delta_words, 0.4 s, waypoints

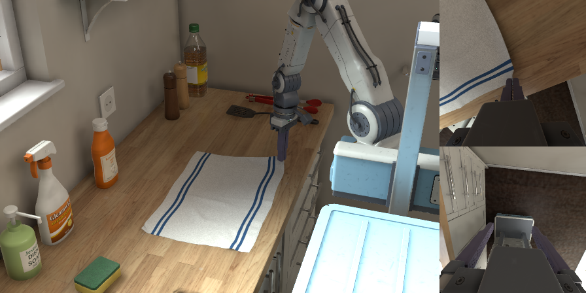R 594 741 1498, 0 100 0, 94 0 -34, 80. L 171 894 1496, -2 100 -2, 65 3 76, 2. Camera 1850, -1 50 87, 100 2 0

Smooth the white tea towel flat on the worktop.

R right 0 L left 3 up 20 near 7 tipaway 0 close 2
